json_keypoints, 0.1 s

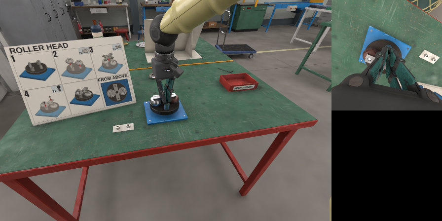R 636 -82 923, 0 -1 -100, -21 98 -1, 8. Camera 135 -13 1264, 76 -11 -64, -14 -99 0
{"arm": {"points": [635.6, -80.4, 1043.0, 638.8, -95.2, 923.1, 632.8, -68.1, 922.8]}}

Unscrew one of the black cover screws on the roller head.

{"arm": {"points": [631.3, -74.7, 1042.8, 637.9, -82.2, 922.8, 624.6, -67.3, 922.8]}}
